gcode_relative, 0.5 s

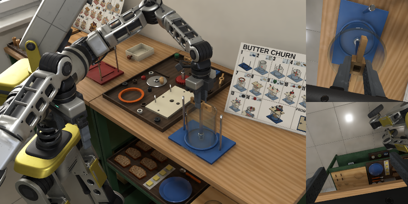R 250 -198 350, 0 0 -100, -91 41 0, 110. L 485 243 187, 0 0 -100, 43 90 0, 21. Base. Camera 756 -806 970, -33 75 -58, 93 35 -7

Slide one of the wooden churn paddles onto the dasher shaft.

T2 G91 G1 X0.8 Y0.4 Z-11.9 A0.0 B0.0 C0.0 S0.5
